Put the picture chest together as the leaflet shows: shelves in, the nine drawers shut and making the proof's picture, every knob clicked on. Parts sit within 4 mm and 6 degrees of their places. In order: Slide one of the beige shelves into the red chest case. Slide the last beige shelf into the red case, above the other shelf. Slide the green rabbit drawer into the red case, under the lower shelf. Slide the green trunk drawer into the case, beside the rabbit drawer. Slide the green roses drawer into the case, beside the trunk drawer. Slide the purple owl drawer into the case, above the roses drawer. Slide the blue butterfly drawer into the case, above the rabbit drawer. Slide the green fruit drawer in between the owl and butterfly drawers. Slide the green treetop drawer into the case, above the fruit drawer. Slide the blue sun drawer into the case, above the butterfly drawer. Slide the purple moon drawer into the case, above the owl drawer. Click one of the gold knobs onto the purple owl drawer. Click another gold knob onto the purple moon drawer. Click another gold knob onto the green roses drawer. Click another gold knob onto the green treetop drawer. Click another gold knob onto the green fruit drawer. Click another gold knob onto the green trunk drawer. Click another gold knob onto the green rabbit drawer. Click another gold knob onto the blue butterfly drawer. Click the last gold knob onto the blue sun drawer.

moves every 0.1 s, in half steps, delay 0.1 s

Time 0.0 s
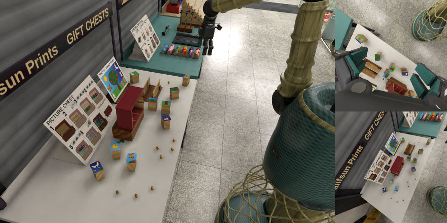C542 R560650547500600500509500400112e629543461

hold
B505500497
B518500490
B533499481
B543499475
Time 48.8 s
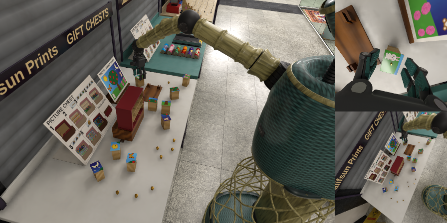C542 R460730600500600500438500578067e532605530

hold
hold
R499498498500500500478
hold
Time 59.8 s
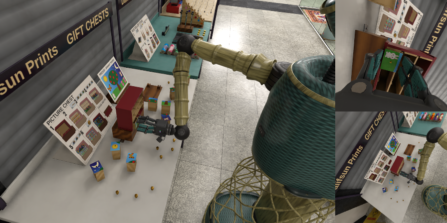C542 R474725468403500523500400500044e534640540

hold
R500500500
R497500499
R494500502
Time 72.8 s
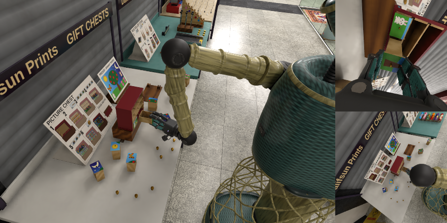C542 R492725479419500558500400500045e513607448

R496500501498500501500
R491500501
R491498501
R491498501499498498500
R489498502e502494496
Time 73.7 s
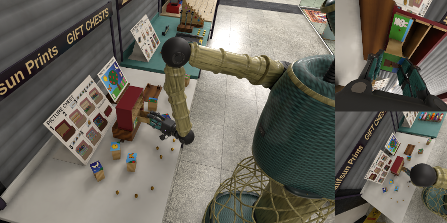C542 R488725480418501558500400501045e513606449

R491500501
R491500501
R489500502
R489500502
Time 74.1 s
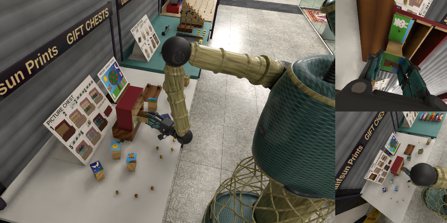C542 R486725480418501558500400501045e513606449

R491498501
R491498501
R489500502
R489500502
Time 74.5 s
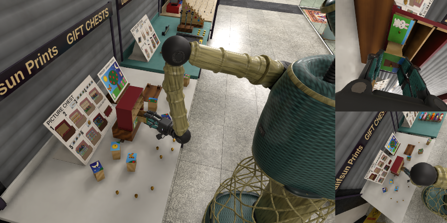C542 R483725481418501558500400501045e513605450

R491500501
R491498501
R491498501
R489500502
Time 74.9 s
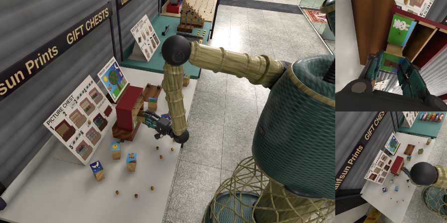C542 R481725481418501558500400501045e513605450

R489500502
R489500502
R491500501
R491500501
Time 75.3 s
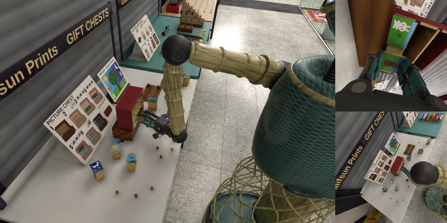C542 R479725482418501558500400501045e513605451

R489500502
R489500502
R491500501
hold
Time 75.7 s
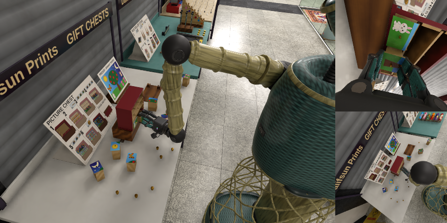C542 R477725483418501558500400501045e513605451

hold
R500498500
hold
hold
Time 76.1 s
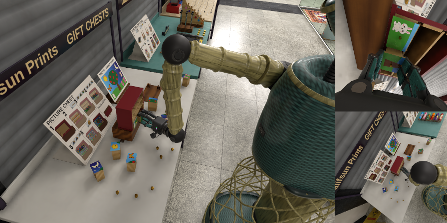C542 R476725483418501558500400501045e513605451

hold
R499500498500500500515
R500500500500500500510
hold
hold
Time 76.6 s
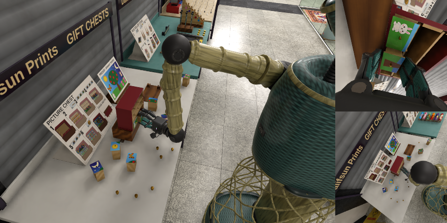C542 R476725483418501558500400501057e513604451

hold
hold
R503500498
R508500497
R509500496
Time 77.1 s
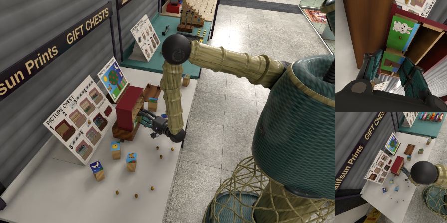C542 R476725483418501558500400501055e513605451

R509498496e502502492
R512498497
R512500497
R511500498
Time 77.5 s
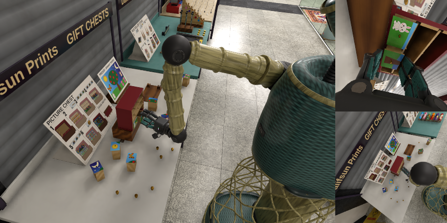C542 R479725482418501558500400501055e513605450

R511500498
R511500498
R509500496
R508500497
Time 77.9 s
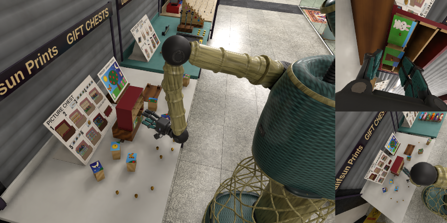C542 R481725482418501558500400501055e513605450

hold
hold
R500500500501500502465
hold
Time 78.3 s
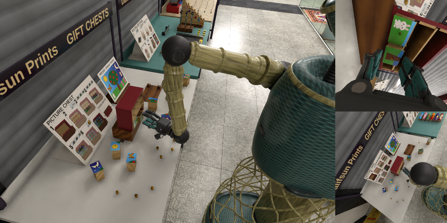C542 R482725481418501558500400501055e513605450

hold
hold
hold
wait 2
R497498499
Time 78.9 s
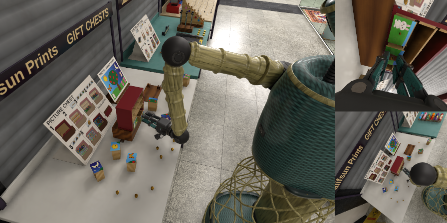C542 R482725481418500558500400500020e513606450

R493498500
R491500501
R492500503
R492500503
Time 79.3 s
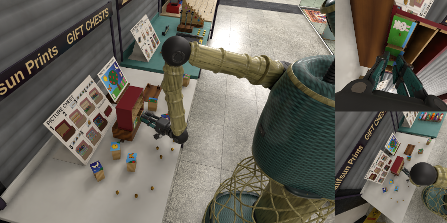C542 R480725481418500558500400500020e513606450

R491498501
R491498501
R492498503
R492500503
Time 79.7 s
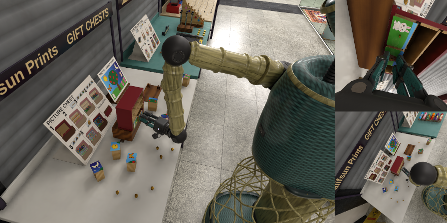C542 R478725482418500558500400500020e513605450

R491500501
R491500501
R491498501
R492498503
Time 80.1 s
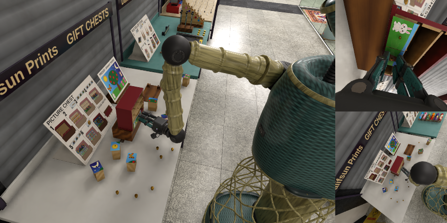C542 R477725482418500558500400500020e513605451

R492500503
R500500500
hold
hold
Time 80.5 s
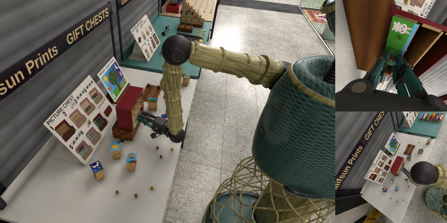C542 R476725482418500557500400500020e513605451

hold
hold
hold
R523498495499502498500
R544496490497504495505
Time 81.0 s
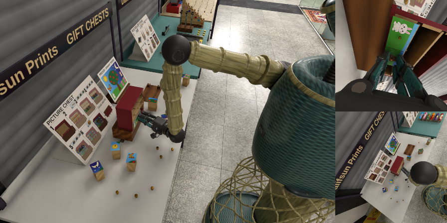C542 R477725482418500558500400500020e513605451

R544490495493512486500
R534486504489518476509
R527482516487522473500
R524480525487522473506
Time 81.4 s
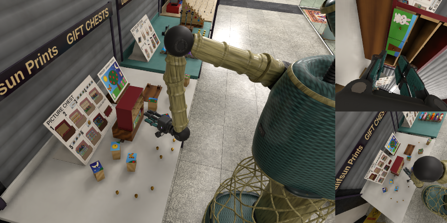C542 R486723482425514565487401507033e515597455

R521480532485524474500
R520480537485524474505
R520482542484524475500
R522484548483526478505
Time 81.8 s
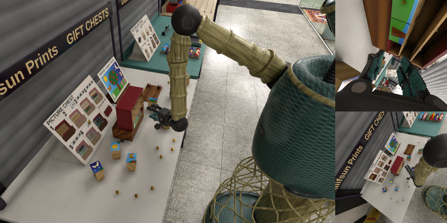C542 R490718490443535574471407521045e521582468

R522484552483528478500
R522486555483526478505
R524486558482528480500
R527486563482528483505
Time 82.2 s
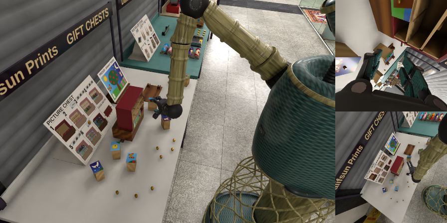C542 R495715502465552578462416540055e530571485

R528488568482528483500
R529492570482528483504
R531494573481530486500
R533492576482530488505
